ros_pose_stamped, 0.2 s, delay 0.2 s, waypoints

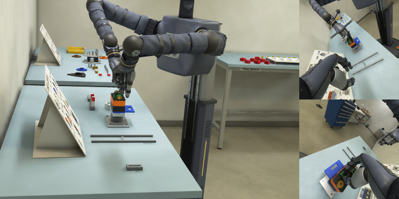R 398 -18 1021, 0 -1 -100, 9 100 -1, 21, tips 15 29 124, 24 65 126, 7 65 125, -10 40 66, -22 40 59. L 582 291 1088, 0 0 -100, 34 94 0, 26, tips 14 -26 124, 24 -67 125, 6 -67 125, -10 -40 66, -22 -39 60. Base. Camera 1465 1550 1490, -60 -76 -27, -79 60 8
right_pose: {position: {x: 0.3979, y: -0.0184, z: 1.0211}, orientation: {x: 0.043, y: 0.999, z: -0.004, w: 0.000}}
right_gripper: {position: 0.0211}
right_thumb: {thumb_x: 0.0150, thumb_y: 0.0290, thumb_z: 0.1242}
right_index: {index_x: 0.0242, index_y: 0.0653, index_z: 0.1255}
right_middle: {middle_x: 0.0066, middle_y: 0.0649, middle_z: 0.1254}
right_ring: {ring_x: -0.0101, ring_y: 0.0402, ring_z: 0.0661}
right_little: {little_x: -0.0217, little_y: 0.0395, little_z: 0.0595}
left_pose: {position: {x: 0.5815, y: 0.2909, z: 1.0880}, orientation: {x: 0.174, y: 0.985, z: -0.001, w: 0.002}}
left_gripper: {position: 0.0261}
left_thumb: {thumb_x: 0.0144, thumb_y: -0.0262, thumb_z: 0.1240}
left_index: {index_x: 0.0237, index_y: -0.0674, index_z: 0.1252}
left_middle: {middle_x: 0.0061, middle_y: -0.0673, middle_z: 0.1250}
left_ring: {ring_x: -0.0101, ring_y: -0.0400, ring_z: 0.0658}
left_little: {little_x: -0.0216, little_y: -0.0387, little_z: 0.0598}
base: {forward: 0.0000, left: 0.0000, turn_left: 0.000}

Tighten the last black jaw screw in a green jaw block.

right_pose: {position: {x: 0.3984, y: -0.0185, z: 1.0208}, orientation: {x: -0.293, y: 0.956, z: -0.004, w: 0.002}}
right_gripper: {position: 0.0216}
right_thumb: {thumb_x: 0.0151, thumb_y: 0.0286, thumb_z: 0.1243}
right_index: {index_x: 0.0243, index_y: 0.0644, index_z: 0.1254}
right_middle: {middle_x: 0.0066, middle_y: 0.0645, middle_z: 0.1254}
right_ring: {ring_x: -0.0102, ring_y: 0.0402, ring_z: 0.0659}
right_little: {little_x: -0.0217, little_y: 0.0396, little_z: 0.0593}
left_pose: {position: {x: 0.5819, y: 0.2905, z: 1.0874}, orientation: {x: 0.179, y: 0.984, z: 0.001, w: 0.003}}
left_gripper: {position: 0.0263}
left_thumb: {thumb_x: 0.0143, thumb_y: -0.0260, thumb_z: 0.1239}
left_index: {index_x: 0.0237, index_y: -0.0673, index_z: 0.1252}
left_middle: {middle_x: 0.0060, middle_y: -0.0668, middle_z: 0.1252}
left_ring: {ring_x: -0.0102, ring_y: -0.0409, ring_z: 0.0651}
left_little: {little_x: -0.0214, little_y: -0.0387, little_z: 0.0598}
base: {forward: 0.0001, left: 0.0000, turn_left: 0.000}
